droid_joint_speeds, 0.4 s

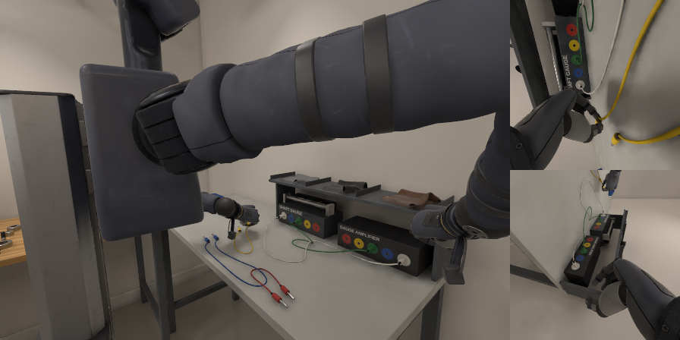R joints 112 63 -147 96 -149 -17 172, 602 -318 170, 79 0 -62, 0 100 0, 12, tips 14 28 124, 15 66 125, 7 43 74, -10 40 66, -22 39 60. L joints 7 51 -47 116 -23 -72 25, 468 345 35, 29 73 -62, -93 37 0, 1, tips 15 -36 124, 16 -59 125, 6 -45 63, -10 -42 56, -22 -42 51. Torso joints 782. Base. Camera -24 -542 432, 51 85 -15, 86 -52 -2

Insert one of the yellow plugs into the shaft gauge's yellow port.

[0.00, 0.00, 0.00, 0.00, 0.00, 0.00, 0.00, 0.87, 0.000, 0.000, 0.000, 0.000, 0.000, 0.000, 0.000, 0.000, 0.000, 0.000, 0.000, 0.000, 0.000, 0.000, 0.000, -0.03, 0.21, 0.04, 0.16, 0.06, 0.24, -0.01, 1.00, 0.000, 0.000, 0.000, 0.000, 0.000, 0.000, 0.000, 0.000, 0.000, 0.000, 0.000, 0.000, 0.000, 0.000, 0.000, 0.000, 0.000, 0.000, 0.000]
